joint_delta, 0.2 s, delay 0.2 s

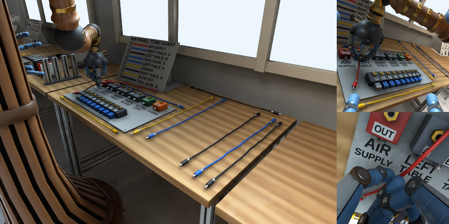R joints -65 13 14 78 -1 -92 161, 395 211 56, -4 1 -100, -34 -94 1, 2, tips 0 -10 178, -26 0 114, 0 12 180, 12 0 157. L joints 13 -56 33 98 126 -90 33, 123 298 244, 84 -55 2, -19 -26 95, 195, tips 0 110 179, 110 0 179, 0 -109 179, -109 0 179. Torso joints 622. Camera -220 -1006 505, 63 64 -44, 72 -70 0

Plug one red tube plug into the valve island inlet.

R502500500493499510498498t500505497i500500501m500496498r502500498 Lt500501500i500500500m500500500r499500500
